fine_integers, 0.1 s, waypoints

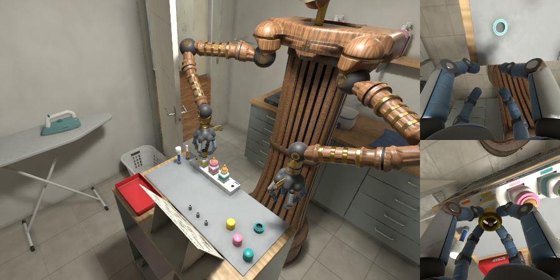R 458 -323 153, 0 0 -100, 92 40 0, 43, tips 0 -31 178, 32 0 179, 0 32 178, -31 0 179. L 447 243 193, 0 0 -100, 66 -75 0, 65, tips 0 42 179, 42 0 179, 0 -42 179, -42 0 179. Base. Camera 1236 554 1058, -56 -60 -57, -74 67 2
45847,-32284,15307,17185,26278,-35,4329,0,-3116,17816,3164,-18,17862,-21,3173,17823,-3119,-40,17858,44710,24290,19338,29402,11066,3,6485,0,4227,17866,4207,-1,17864,-39,-4218,17868,-4242,43,17863,0,0,0

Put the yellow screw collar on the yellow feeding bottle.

45852,-32281,15304,17359,26164,83,2867,0,-1702,17133,964,0,16790,-4,1113,16776,-844,-7,16754,44720,24251,19332,29406,11021,25,6440,0,4145,17870,4217,0,17859,-39,-4228,17864,-4167,43,17873,-22,55,4
